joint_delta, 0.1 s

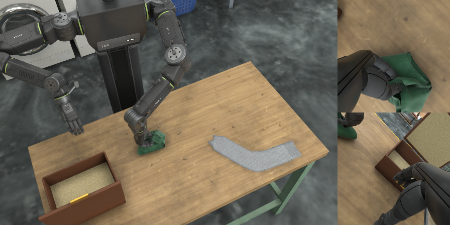R joints 85 88 -107 142 -143 51 -120, 391 -266 132, 5 1 -100, 98 21 5, 79, tips 12 -6 105, 18 85 105, 3 85 105, -11 86 102, -23 85 87. L joints 85 3 -113 66 92 -73 -19, 505 19 49, -7 69 -72, -7 71 70, 0, tips 13 -35 103, 18 -46 105, 3 -46 105, -11 -41 102, -24 -43 92. Torso joints 734. Base. Camera 1287 -103 1309, -57 15 -81, 30 95 -3

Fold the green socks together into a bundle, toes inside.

R500500500500500501500501t500500500i500500500m500501500r500500500l500500501 L498532519532499535498500t501500500i500500499m500498500r500494500l500495500 B500500500
